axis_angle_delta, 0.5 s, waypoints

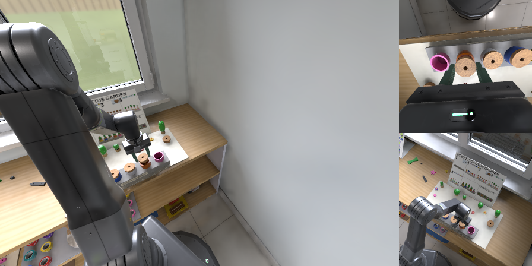R 377 -274 108, 0 0 -100, 37 93 0, 50. Base. Camera -121 -68 701, 43 -59 -69, -81 -59 0

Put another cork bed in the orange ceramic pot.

position: 0.0 -0.1 -0.5; rotation: -0.81 0.57 -0.13 0.1; gripper: 4.0
